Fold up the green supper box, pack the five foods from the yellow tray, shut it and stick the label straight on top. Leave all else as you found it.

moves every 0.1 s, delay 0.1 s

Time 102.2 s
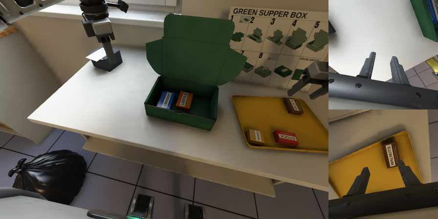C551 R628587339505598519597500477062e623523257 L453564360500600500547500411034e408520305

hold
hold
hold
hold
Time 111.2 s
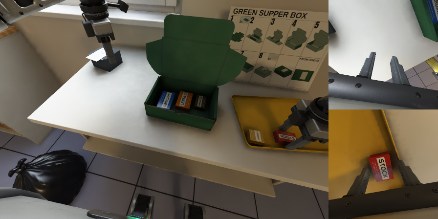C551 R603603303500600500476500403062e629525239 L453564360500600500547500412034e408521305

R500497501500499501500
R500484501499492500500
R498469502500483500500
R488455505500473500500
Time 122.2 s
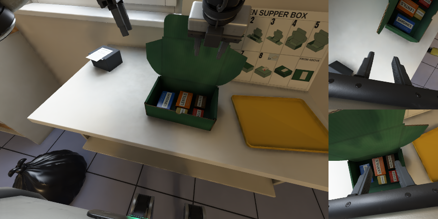C551 R534543344516584552596500471049e589493281 L472545371525597496491498400040e427515313

R516450532523500493500e500482488 L522506513502513494500
R511459536519500494500 L521508512501512494500
R504477537512500496500 L518513508499510496500
R499494533506500498500 L515517504498507498500
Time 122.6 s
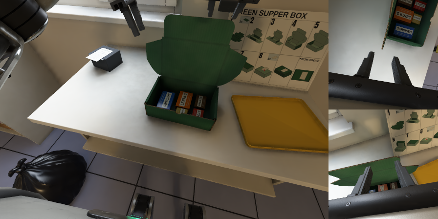C551 R539526358522565572596500470049e587488279 L481549376532594491473500404040e440516315

R497501521 L511518500498503500500
L507517498497500501500
L505515497497500501500
L505513498497500501500
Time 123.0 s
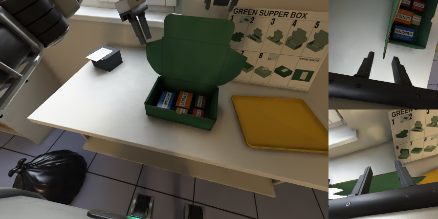C551 R538526363523564573596500470049e584489281 L485556376531594486470496405040e445519316

L505512498
L503511498498500501500
L501506499
hold
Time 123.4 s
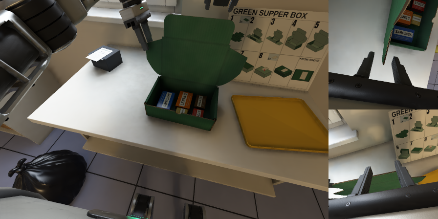C551 R538526363523564573596500470049e584489281 L486561375530594484470493405040e447521316

hold
hold
R501505505500500500490 L500501499500499499460
R503510509 L500501498
R503514509 L499501497
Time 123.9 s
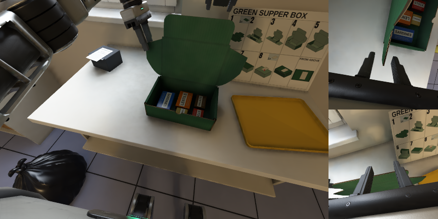C551 R539527365523564573596500470039e584490282 L486561375531594484471493405007e445522316

R502513506 L499500497
R499510496 L500500497
R496506485
R494504479 L500500499
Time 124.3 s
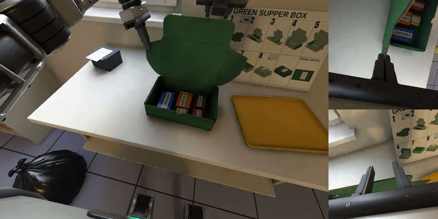C551 R539532365523564573596500470039e585492282 L486561373531594484471494404002e442522316

R493505477
R493511476
R492516475
R493523477
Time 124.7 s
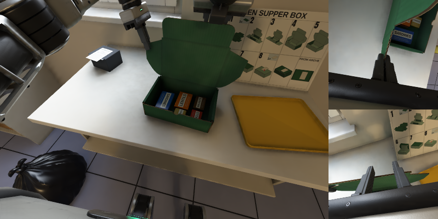C551 R536534355523563575596501470040e586490280 L486561373531594485470494405002e442522316

R495527482
R497529487498500500500
R498529492
R499529498
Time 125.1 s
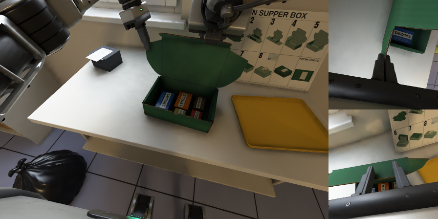C551 R534543348522563574595501470039e587493282 L486561373531594485471494405002e442522316

R500527501e497508506
R500518502
R499507500
R499494498
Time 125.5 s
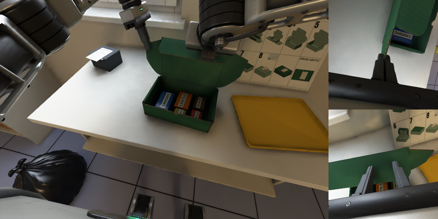C551 R534551349523563574596500470040e586495283 L486560373531594485471494405002e442522316

R498484497
R500477501
R502476505
R506475511499502502500
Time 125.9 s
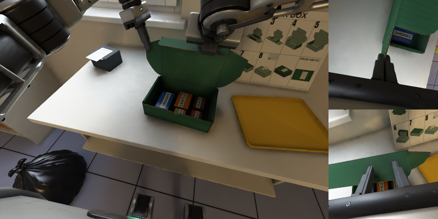C551 R534543348522564573596500471039e586491281 L486560373531594484471494404002e442522316

R511476514497505505500
R520483509493514513500
R528492501489524520500
R532497496487528524500
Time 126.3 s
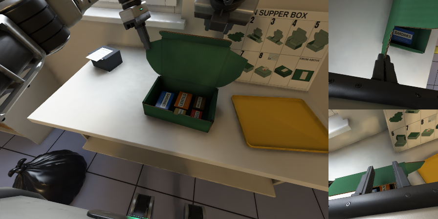C551 R540535352524572565590510457039e590491279 L486560373531594484471494404002e442522316

R532498494487529525500
R531497493487529525500
R529498494487529525500
R527503495487529525500
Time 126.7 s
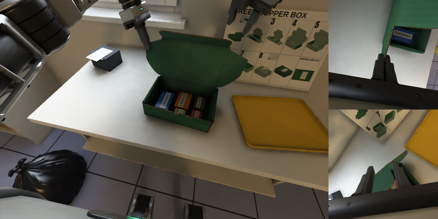C551 R553534350516590540556525421039e596495277 L486560373531594484471494404002e442522316

R524510496487528525500
R519518498487528525500
R516524500486529525500e513519498
R514526501486529525500
